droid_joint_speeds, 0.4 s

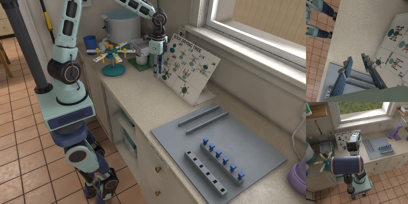R joints -24 20 -42 106 16 60 29, 466 -86 207, 0 0 -100, 80 60 0, 36. Torso joints 431. Base. Camera -48 -913 793, 39 67 -63, 86 -51 0

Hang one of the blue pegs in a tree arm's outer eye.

[0.42, 0.25, -0.12, -0.20, 0.22, 0.06, 0.05, 0.74, 0.000, 0.000, 0.000, 0.000]
